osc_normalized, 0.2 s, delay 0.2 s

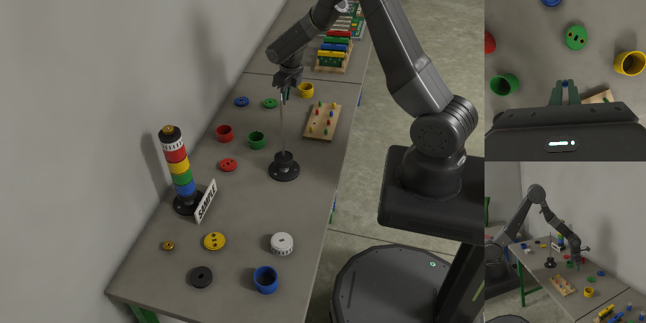R 533 -273 89, 16 -6 -99, -36 -93 0, 11. Base. Camera 200 856 911, 31 -66 -69, -94 -34 -10

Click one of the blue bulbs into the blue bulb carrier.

[0.235, -0.071, -0.003, 0.001, 0.014, 0.124, 1.00, 0.000, 0.000, 0.000]
